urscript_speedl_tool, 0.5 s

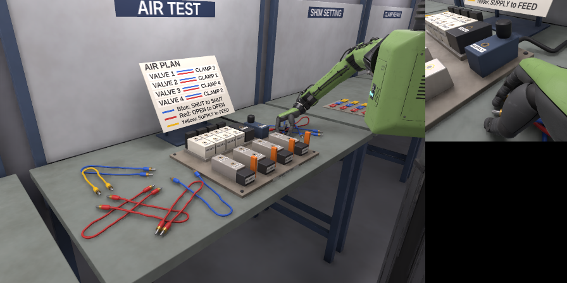R 330 497 1250, -15 80 -58, -97 1 26, 11, tips 15 28 124, 15 65 125, 6 44 74, -10 40 66. Base. Camera 1361, 0 39 92, 100 0 0

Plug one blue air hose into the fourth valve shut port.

speedl(in_tool([-0.008, -0.002, -0.007, -0.02, -0.01, 0.01]), a=5)
rq_move(223)
set_thumb([0.000, 0.000, 0.000])
set_index([0.002, 0.002, 0.001])
set_middle([0.000, 0.000, 0.000])
set_ring([0.000, 0.000, 0.000])
set_base([0.000, 0.000, 0.000])
